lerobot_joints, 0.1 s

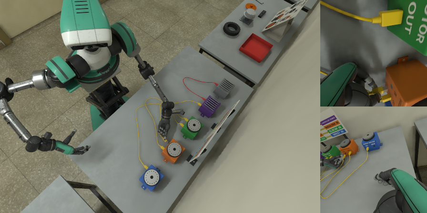R joints 94 119 -95 120 135 -57 12, 327 -353 190, -14 81 -57, 96 -4 -29, 96, tips 15 -12 123, 21 106 124, 4 106 125, -13 107 122, -28 104 102. L joints 33 12 -23 82 49 -61 143, 630 26 43, 60 -80 -6, 3 -5 100, 1, tips 16 -36 124, 16 -59 125, 6 -45 63, -10 -43 56, -22 -42 51. Torso joints 258. Base. Camera 763 -295 1207, -25 36 -90, 71 70 9
{"right_j1.pos": 93.6, "right_j2.pos": 119.1, "right_j3.pos": -94.8, "right_j4.pos": 119.9, "right_j5.pos": 134.9, "right_j6.pos": -57.1, "right_j7.pos": 12.1, "right_grip.pos": 100, "right_thumb_x.pos": 15.0, "right_thumb_y.pos": -12.0, "right_thumb_z.pos": 123.1, "right_index_x.pos": 21.1, "right_index_y.pos": 105.7, "right_index_z.pos": 124.2, "right_middle_x.pos": 4.0, "right_middle_y.pos": 106.2, "right_middle_z.pos": 125.3, "right_ring_x.pos": -12.5, "right_ring_y.pos": 106.7, "right_ring_z.pos": 121.6, "right_little_x.pos": -28.1, "right_little_y.pos": 104.4, "right_little_z.pos": 102.2, "left_j1.pos": 33.3, "left_j2.pos": 12.3, "left_j3.pos": -22.7, "left_j4.pos": 82.1, "left_j5.pos": 48.8, "left_j6.pos": -61.3, "left_j7.pos": 142.9, "left_grip.pos": 1, "left_thumb_x.pos": 15.9, "left_thumb_y.pos": -36.4, "left_thumb_z.pos": 124.1, "left_index_x.pos": 15.8, "left_index_y.pos": -59.1, "left_index_z.pos": 125.0, "left_middle_x.pos": 6.1, "left_middle_y.pos": -45.1, "left_middle_z.pos": 62.8, "left_ring_x.pos": -10.2, "left_ring_y.pos": -43.4, "left_ring_z.pos": 55.7, "left_little_x.pos": -22.0, "left_little_y.pos": -42.3, "left_little_z.pos": 50.9, "t1.pos": 258.4, "forward.pos": 0.0, "left.pos": 0.0, "turn_left.pos": 0.0}

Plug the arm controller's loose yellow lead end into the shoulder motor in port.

{"right_j1.pos": 93.6, "right_j2.pos": 119.1, "right_j3.pos": -94.8, "right_j4.pos": 119.9, "right_j5.pos": 134.9, "right_j6.pos": -57.1, "right_j7.pos": 12.1, "right_grip.pos": 100, "right_thumb_x.pos": 14.9, "right_thumb_y.pos": -11.9, "right_thumb_z.pos": 123.1, "right_index_x.pos": 21.1, "right_index_y.pos": 105.6, "right_index_z.pos": 124.2, "right_middle_x.pos": 3.9, "right_middle_y.pos": 106.2, "right_middle_z.pos": 125.3, "right_ring_x.pos": -12.6, "right_ring_y.pos": 106.7, "right_ring_z.pos": 121.6, "right_little_x.pos": -28.2, "right_little_y.pos": 104.3, "right_little_z.pos": 102.2, "left_j1.pos": 32.9, "left_j2.pos": 12.1, "left_j3.pos": -22.5, "left_j4.pos": 82.5, "left_j5.pos": 47.4, "left_j6.pos": -60.6, "left_j7.pos": 144.5, "left_grip.pos": 0, "left_thumb_x.pos": 15.5, "left_thumb_y.pos": -44.6, "left_thumb_z.pos": 121.6, "left_index_x.pos": 16.8, "left_index_y.pos": -51.1, "left_index_z.pos": 122.0, "left_middle_x.pos": 6.0, "left_middle_y.pos": -45.1, "left_middle_z.pos": 63.3, "left_ring_x.pos": -10.4, "left_ring_y.pos": -43.2, "left_ring_z.pos": 55.8, "left_little_x.pos": -21.4, "left_little_y.pos": -41.8, "left_little_z.pos": 51.1, "t1.pos": 258.4, "forward.pos": 0.1, "left.pos": 0.0, "turn_left.pos": 0.0}
